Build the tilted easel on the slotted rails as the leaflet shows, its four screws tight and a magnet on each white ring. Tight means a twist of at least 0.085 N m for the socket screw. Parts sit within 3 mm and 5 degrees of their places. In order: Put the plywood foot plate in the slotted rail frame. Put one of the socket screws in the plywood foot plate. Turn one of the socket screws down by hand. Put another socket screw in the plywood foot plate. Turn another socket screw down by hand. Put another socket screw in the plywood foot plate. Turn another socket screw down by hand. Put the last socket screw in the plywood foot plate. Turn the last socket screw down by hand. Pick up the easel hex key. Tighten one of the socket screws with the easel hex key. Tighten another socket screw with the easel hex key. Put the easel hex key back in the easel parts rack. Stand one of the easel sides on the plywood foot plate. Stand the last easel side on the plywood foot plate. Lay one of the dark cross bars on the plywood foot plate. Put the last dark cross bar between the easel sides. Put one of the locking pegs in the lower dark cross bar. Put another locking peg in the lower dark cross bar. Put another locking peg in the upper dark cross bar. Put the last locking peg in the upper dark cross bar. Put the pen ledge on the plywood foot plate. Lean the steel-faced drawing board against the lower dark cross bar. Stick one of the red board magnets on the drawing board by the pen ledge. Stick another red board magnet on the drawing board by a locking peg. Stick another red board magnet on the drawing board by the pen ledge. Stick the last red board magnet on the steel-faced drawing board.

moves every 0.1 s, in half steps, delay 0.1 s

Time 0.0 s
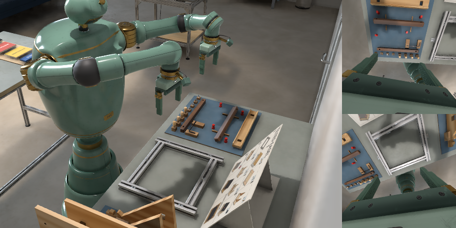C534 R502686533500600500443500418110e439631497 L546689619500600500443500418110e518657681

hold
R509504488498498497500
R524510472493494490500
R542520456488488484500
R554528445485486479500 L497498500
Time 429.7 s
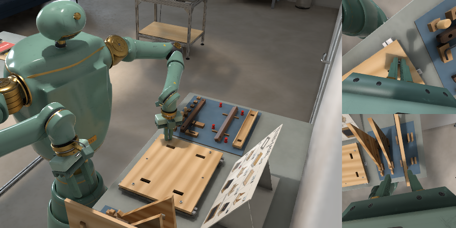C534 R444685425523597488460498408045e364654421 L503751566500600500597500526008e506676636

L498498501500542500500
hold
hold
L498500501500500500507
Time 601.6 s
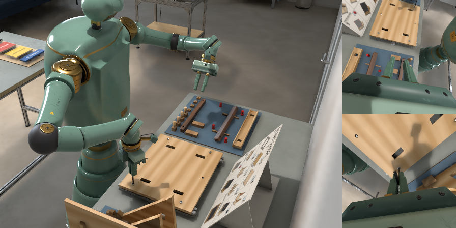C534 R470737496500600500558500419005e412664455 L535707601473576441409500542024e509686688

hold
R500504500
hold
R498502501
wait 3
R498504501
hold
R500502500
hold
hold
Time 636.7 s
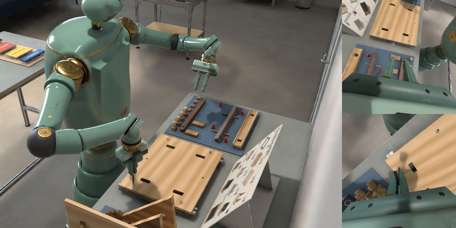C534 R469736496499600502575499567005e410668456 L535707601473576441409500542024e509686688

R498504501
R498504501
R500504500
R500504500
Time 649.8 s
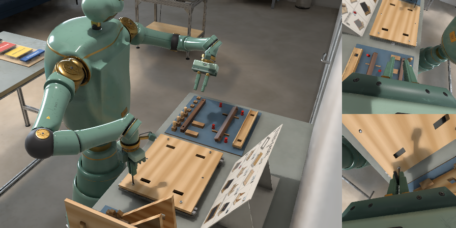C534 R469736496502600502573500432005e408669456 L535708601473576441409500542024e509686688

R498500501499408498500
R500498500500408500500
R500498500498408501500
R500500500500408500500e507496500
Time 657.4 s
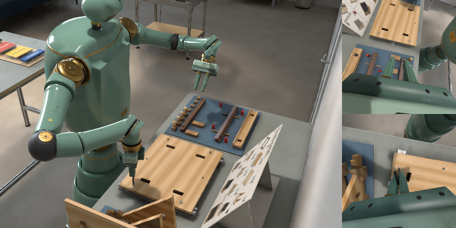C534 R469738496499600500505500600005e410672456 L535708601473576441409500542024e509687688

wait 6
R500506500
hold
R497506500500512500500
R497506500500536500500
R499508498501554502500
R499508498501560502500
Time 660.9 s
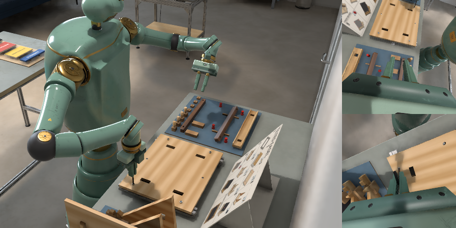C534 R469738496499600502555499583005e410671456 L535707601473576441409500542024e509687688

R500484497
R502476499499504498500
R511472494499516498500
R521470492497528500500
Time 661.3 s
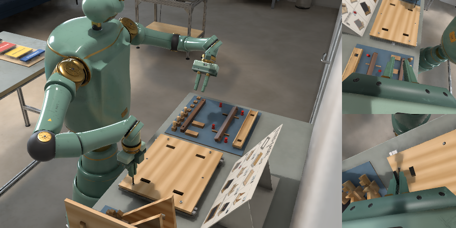C534 R469738496499600503556498583005e409671456 L536708601473576441409500542024e509687688

R529470489497534500500
R530482490499536498500
R526494488499534498500
R523494488500534500500
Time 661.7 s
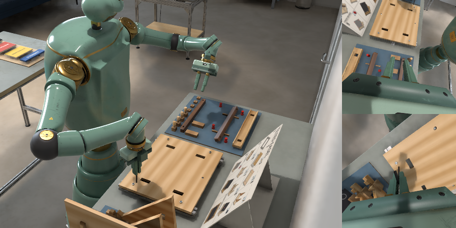C534 R474734493500600502573499568005e412671456 L535707601473576441409500542024e509686688

R524492489500534500500
R524492492497532500500
R523494491497532500500
R526494488500534500500
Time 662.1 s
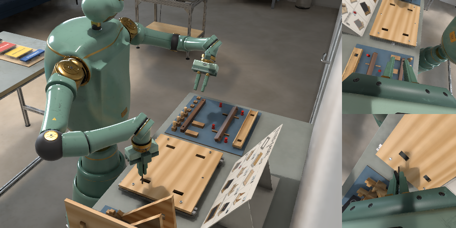C534 R479732491500600501588499548005e416671456 L535708601473576441409500542024e509687688

R526494488500534500500
R524494489499534498500
R523494491499534498500
R526494491500534500500
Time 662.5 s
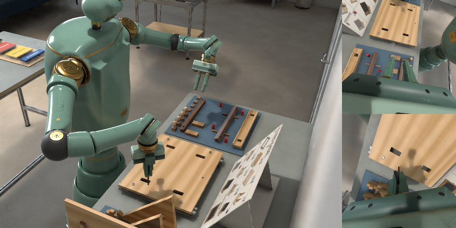C534 R485731489500600501597499525005e420671457 L535708601473576441409500542024e509687688

R526494491498534501500
R523494491497534500500
R522494489499532498500
R522496489500532500500
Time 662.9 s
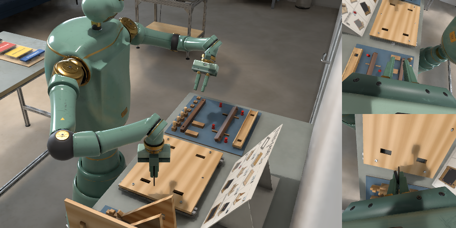C534 R490730486500600500600500499005e424671457 L535708601473576441409500542024e509687688

R523498488500534500500
R524502489500534500500
R523504491499534498500
R523502491499534498500
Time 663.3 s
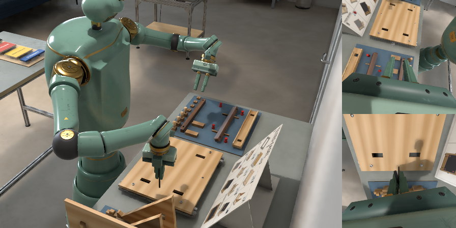C534 R495730484500600500597500475005e428672458 L535708601473576441409500542024e509687688

R524502489500532500500
R526504488500534500500
R524506489500534500500
R523504491499534498500
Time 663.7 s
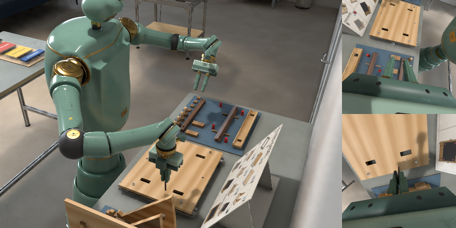C534 R501731482500600500587500451005e432672460 L535708601473576441409500542024e509687688

R523502491499534498500
R524502489500532500500
R524504489502532499500
R524504489500534500500
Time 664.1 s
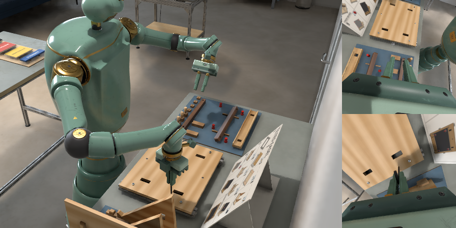C534 R506732479500600500573500431005e436672461 L535707601473576441409500542024e509687688

R523504491499534498500
R523504491499534498500
R524504489500534500500
R523504491500532500500
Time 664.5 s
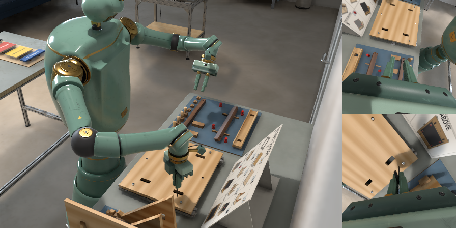C534 R511733477500600499553499415005e440673463 L535708601473576441409500542024e509687688

R518502491499524498500
R511500494499516498500
R505498496500508500500
hold
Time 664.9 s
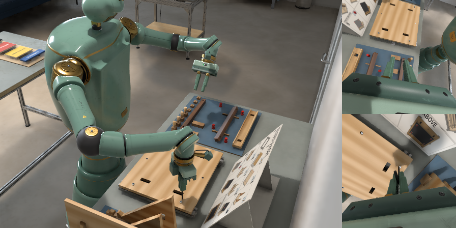C534 R515734475500600499536499407005e444673464 L535708601473576441409500542024e509687688

hold
hold
hold
R497502500
R495506496
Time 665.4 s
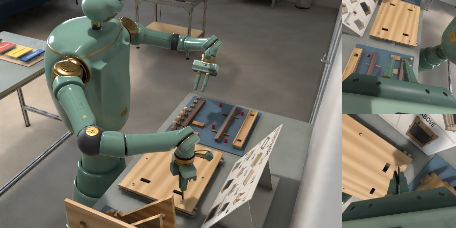C534 R515734475500600499536500407005e444673464 L535708601473576441409500542024e509687688

R493506498
R493504498
R496502498500502500500
hold
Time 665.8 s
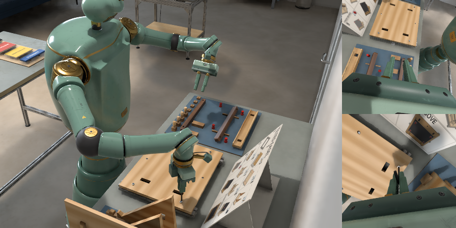C534 R514735474500600500535500406005e443673464 L535708601473576441409500542024e509687688

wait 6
R498498501
hold
R500496500
hold
hold
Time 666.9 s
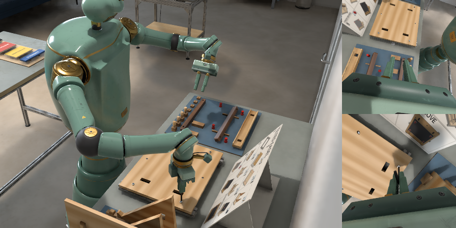C534 R514735474500600500535500406005e443673464 L535708601473576441409500542024e509687688

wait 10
R498500501
R498502501
hold
R499502498
R499504498
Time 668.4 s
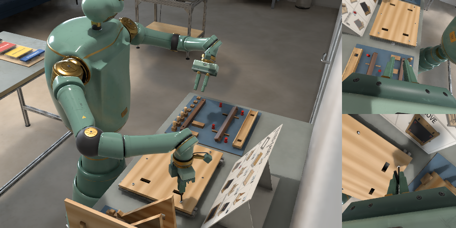C534 R514735475500600500535500406005e443673464 L535708601473576441409500542024e509687688

hold
R498502501
R500502503
R500504500
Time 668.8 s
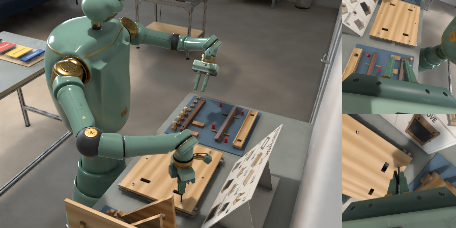C534 R514736474500600500535500406005e443674464 L535708601473576441409500542024e509687688

R500504500
hold
R500500500
hold
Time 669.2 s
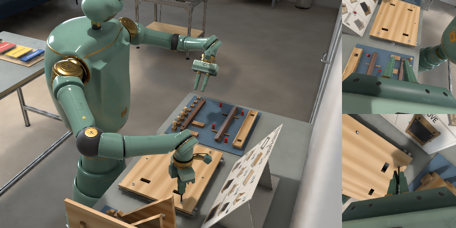C534 R514736474500600500535500406005e443674464 L535707601473576441409500542024e509687688

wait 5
R500502500
hold
R500504500
hold
R497504500
hold
hold
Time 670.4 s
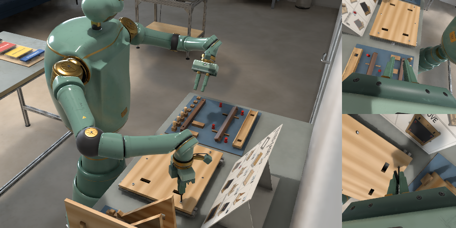C534 R514736474500600500535500406005e443674464 L535707601473576441409500542024e509687688

hold
R500502500
hold
R500504500
hold
R500504500
hold
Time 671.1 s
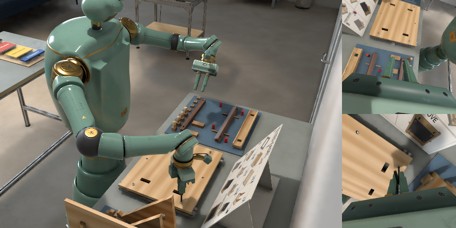C534 R514736474500600500535500406005e443674464 L535707601473576441409500542024e509687688

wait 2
R500502500
hold
R500504500
hold
R498504501
R498502501
hold
R498504501
R500504500
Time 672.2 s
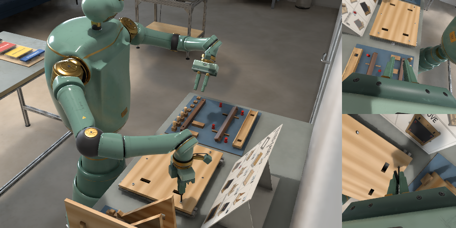C534 R514736474500600499535499406005e443674464 L535707601473576441409500542024e509687688

hold
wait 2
R499502498
hold
hold
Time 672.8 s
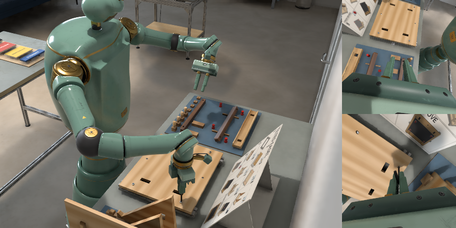C534 R514736474500600500535500406005e443674464 L535707601473576441409500542024e509687688

R500504500
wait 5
R500502500
hold
hold
R500498500498500501500
R501496502498500504500
R503494500499500506500
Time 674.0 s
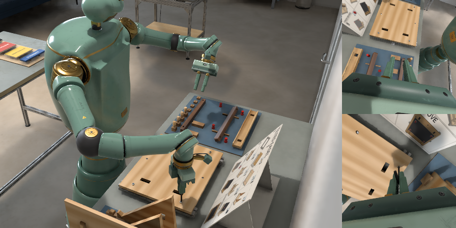C534 R514736474499600499535500406005e443674464 L535707601473576441409500542024e509687688

R503494500498500507500
hold
hold
R497498500
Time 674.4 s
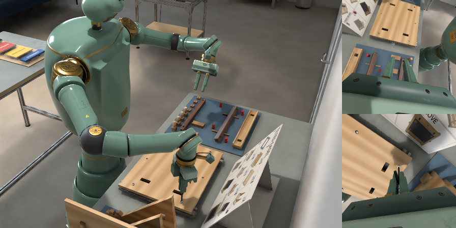C534 R515736475495600498535500406005e446673466 L535707601473576441409500542024e509687688

hold
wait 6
R500498500
R500494500
R498492501
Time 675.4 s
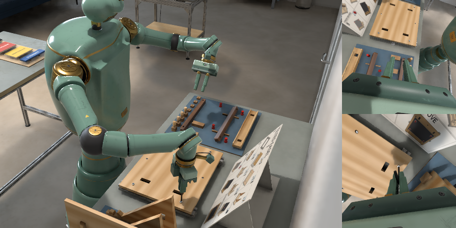C534 R515735474495600498535500406005e446673465 L535708601473576441409500542024e509687688

R497492500
R497494500
hold
R500498500
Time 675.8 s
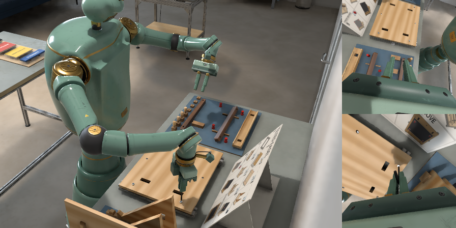C534 R514734474495600498535500406005e446672465 L535707601473576441409500542024e509687688

hold
R502498499501484502500
R500498500500454500500
R500500500500434500500
R500500500500428500500
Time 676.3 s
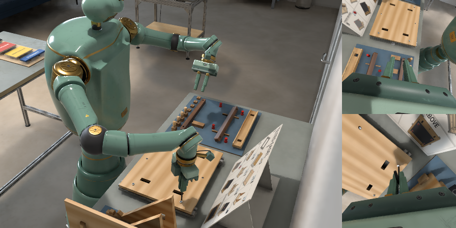C534 R515734474495600498548500413005e446673465 L535708601473576441409500542024e509687688

R500498500498426501500
R498498501497426500500
R498500501499426498500
R500500500500426500500
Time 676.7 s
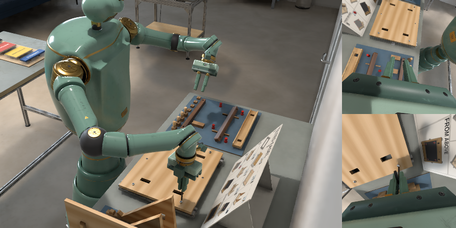C534 R515734474497600495587500450005e445675465 L535708601473576441409500542024e509687688

R501498502500426500500
R501500502500426500500
R502498499500426500500
R500498500500426500500
